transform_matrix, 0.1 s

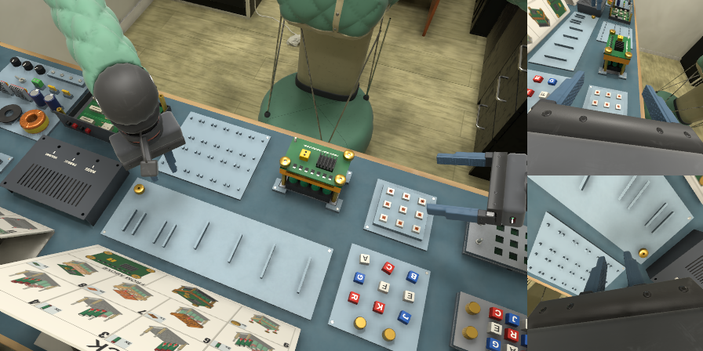R 855 -111 84, 0 0 -100, 79 -61 0, 29. L 727 372 137, 0 -91 -41, -100 0 0, 96. Base. Camera 1134 222 698, -47 -21 -86, -38 93 -1
right matrix: 0.611 0.792 -0.002 0.855 0.792 -0.611 0.003 -0.111 0.001 -0.004 -1.000 0.084; gripper: 0.029
left matrix: -0.002 -1.000 0.003 0.727 -0.406 -0.003 -0.914 0.372 0.914 -0.003 -0.406 0.137; gripper: 0.096
base: 0.000 0.000 0.000

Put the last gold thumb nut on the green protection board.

right matrix: 0.417 0.909 0.005 0.868 0.909 -0.417 0.003 -0.144 0.005 0.003 -1.000 0.075
left matrix: -0.002 -1.000 0.003 0.728 -0.406 -0.002 -0.914 0.373 0.914 -0.003 -0.406 0.137
